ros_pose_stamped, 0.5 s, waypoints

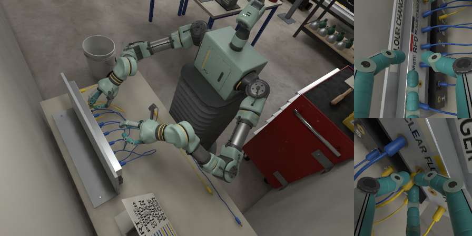R 654 -156 197, 70 2 -71, 38 -86 35, 10, tips 0 -14 146, 9 5 144, -13 8 147. L 610 73 295, 53 -69 -50, -85 -42 -32, 27, tips 0 22 146, 19 -10 147, -18 -11 147. Base. Camera 786 430 1018, -44 -35 -83, -81 55 20
right_pose: {position: {x: 0.6539, y: -0.1562, z: 0.1967}, orientation: {x: 0.890, y: 0.251, z: 0.369, w: 0.093}}
right_gripper: {position: 0.0103}
right_thumb: {thumb_x: 0.0000, thumb_y: -0.0137, thumb_z: 0.1460}
right_index: {index_x: 0.0090, index_y: 0.0051, index_z: 0.1445}
right_middle: {middle_x: -0.0131, middle_y: 0.0083, middle_z: 0.1467}
left_pose: {position: {x: 0.6097, y: 0.0728, z: 0.2951}, orientation: {x: 0.691, y: -0.521, z: 0.482, w: 0.135}}
left_gripper: {position: 0.0266}
left_thumb: {thumb_x: 0.0000, thumb_y: 0.0216, thumb_z: 0.1463}
left_index: {index_x: 0.0185, index_y: -0.0103, index_z: 0.1467}
left_middle: {middle_x: -0.0182, middle_y: -0.0109, middle_z: 0.1465}
base: {forward: 0.0000, left: 0.0000, turn_left: 0.000}

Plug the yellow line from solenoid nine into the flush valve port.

right_pose: {position: {x: 0.6554, y: -0.1563, z: 0.1965}, orientation: {x: 0.890, y: 0.251, z: 0.369, w: 0.094}}
right_gripper: {position: 0.0000}
right_thumb: {thumb_x: 0.0000, thumb_y: -0.0092, thumb_z: 0.1440}
right_index: {index_x: 0.0064, index_y: 0.0036, index_z: 0.1435}
right_middle: {middle_x: -0.0076, middle_y: 0.0054, middle_z: 0.1445}
left_pose: {position: {x: 0.6099, y: 0.0728, z: 0.2949}, orientation: {x: 0.692, y: -0.521, z: 0.482, w: 0.134}}
left_gripper: {position: 0.0269}
left_thumb: {thumb_x: 0.0000, thumb_y: 0.0215, thumb_z: 0.1463}
left_index: {index_x: 0.0186, index_y: -0.0104, index_z: 0.1463}
left_middle: {middle_x: -0.0181, middle_y: -0.0110, middle_z: 0.1465}
